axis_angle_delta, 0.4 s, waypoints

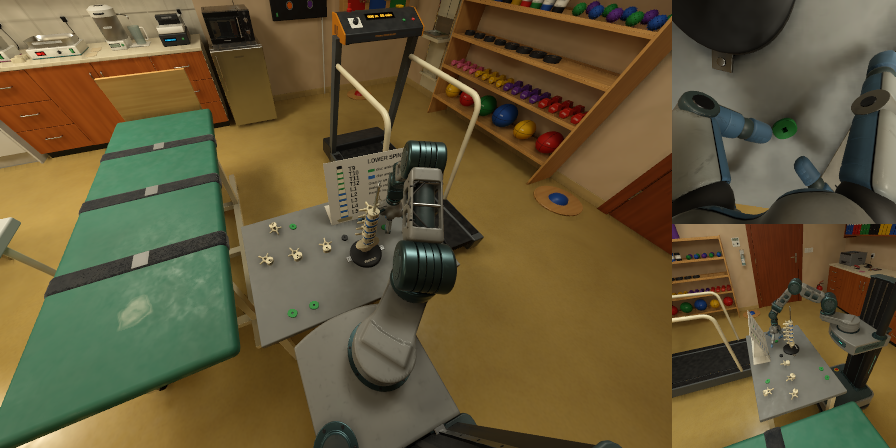R 532 -329 27, 0 0 -100, 85 -53 0, 42, tips 0 -31 128, 124 0 138, 0 30 127, -125 0 138. Base. Head -22 52. Camera 10 135 858, 58 -23 -78, -37 -93 0

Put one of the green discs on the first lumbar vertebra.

position: -0.1 0.3 -3.2; rotation: -0.47 -0.88 0.03 0.1; gripper: 4.2; thumb: 0.0 0.0 0.0; index: -0.1 0.0 0.0; middle: 0.0 0.0 0.0; ring: -0.1 0.0 -0.1
base: 0.0 0.0 0.0
